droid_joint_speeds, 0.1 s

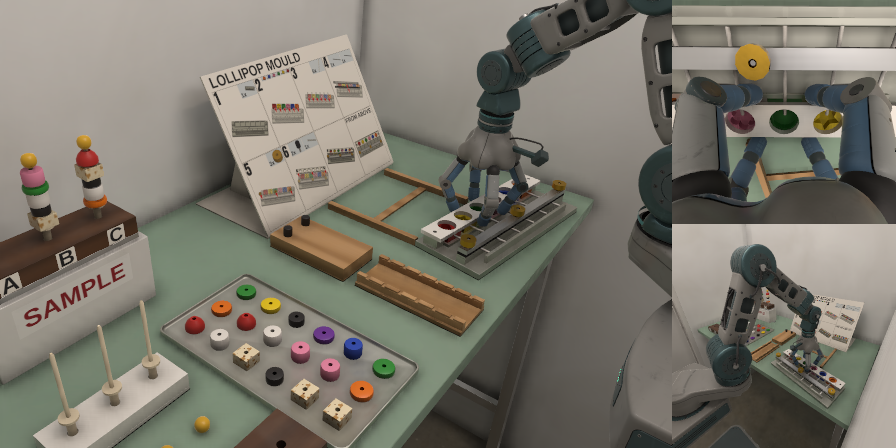R joints 40 -25 18 119 0 43 -52, 516 -192 891, 0 0 -100, 79 61 0, 71, tips 0 -45 157, 44 0 157, 0 45 157, -45 0 157. Torso joints 585. Base. Camera 143 758 1434, 51 -68 -52, -79 -62 4

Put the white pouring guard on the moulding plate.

[0.00, 0.00, 0.00, 0.00, 0.00, 0.00, 0.00, 0.48, 0.000, 0.000, 0.000, 0.000, 0.000, 0.000, 0.000, 0.000, 0.000, 0.000, 0.000, 0.000, 0.000, 0.000, 0.000, 0.00]
